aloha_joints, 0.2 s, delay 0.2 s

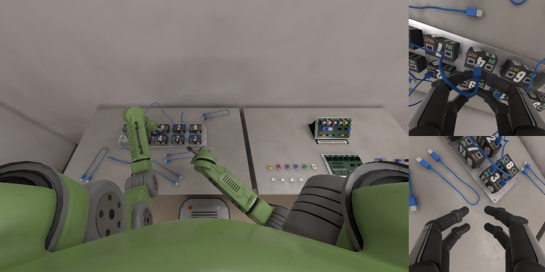R joints -47 -59 83 66 5 -78 109, 381 24 120, 47 12 -88, 72 -62 31, 27, tips 18 -21 147, 18 22 147, -18 22 147, -18 -21 147. L joints 16 -4 38 73 46 -115 -51, 539 297 121, 25 -7 -97, -26 96 -14, 8, tips 18 12 145, 18 -12 145, -18 -5 147, -18 4 147. Torso joints 815. Base. Head 0 60. Camera 98 1 844, 49 0 -87, 0 -100 0
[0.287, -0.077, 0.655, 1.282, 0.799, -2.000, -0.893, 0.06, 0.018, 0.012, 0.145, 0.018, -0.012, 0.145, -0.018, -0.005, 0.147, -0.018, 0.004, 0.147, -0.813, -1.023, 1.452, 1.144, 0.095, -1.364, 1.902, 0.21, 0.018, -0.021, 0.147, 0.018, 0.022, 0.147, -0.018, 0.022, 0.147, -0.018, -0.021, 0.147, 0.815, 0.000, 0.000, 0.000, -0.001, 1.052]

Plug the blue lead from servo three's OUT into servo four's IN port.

[0.315, -0.087, 0.543, 1.369, 0.665, -1.757, -1.337, 0.00, 0.018, -0.017, 0.128, 0.018, 0.028, 0.118, -0.018, 0.038, 0.112, -0.018, -0.038, 0.113, -0.812, -1.022, 1.452, 1.144, 0.096, -1.363, 1.902, 0.22, 0.018, -0.021, 0.147, 0.018, 0.022, 0.147, -0.018, 0.021, 0.147, -0.018, -0.022, 0.147, 0.815, 0.000, 0.000, 0.000, -0.003, 1.053]
